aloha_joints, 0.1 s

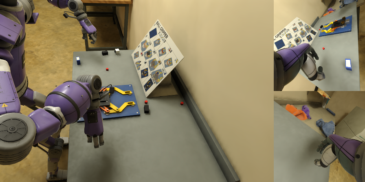R joints 72 72 -74 130 47 -113 144, 341 -361 929, 0 0 -100, 2 -100 0, 28, tips 15 25 124, 24 68 125, 6 69 125, -10 40 66. L joints 111 102 -111 129 94 -41 -26, 327 311 957, -1 0 -100, -70 72 1, 17, tips 17 -25 107, 17 -69 108, 6 -44 74, -10 -40 66. Torso joints 476. Base. Camera 352 -747 1575, 21 68 -70, 97 -20 10
[1.941, 1.783, -1.929, 2.250, 1.634, -0.712, -0.457, 0.17, 0.017, -0.025, 0.107, 0.017, -0.069, 0.108, 0.006, -0.044, 0.074, -0.010, -0.040, 0.066, 1.262, 1.260, -1.286, 2.267, 0.829, -1.969, 2.509, 0.29, 0.015, 0.025, 0.124, 0.024, 0.068, 0.125, 0.006, 0.069, 0.125, -0.010, 0.040, 0.066, 0.476, 0.000, 0.000, 0.000]

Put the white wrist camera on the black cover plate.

[1.941, 1.784, -1.930, 2.248, 1.638, -0.711, -0.462, 0.17, 0.018, -0.024, 0.106, 0.017, -0.069, 0.108, 0.006, -0.044, 0.075, -0.010, -0.041, 0.065, 1.262, 1.257, -1.286, 2.267, 0.829, -1.972, 2.511, 0.30, 0.014, 0.025, 0.124, 0.024, 0.067, 0.125, 0.006, 0.069, 0.125, -0.010, 0.040, 0.065, 0.476, 0.004, -0.026, -0.001]
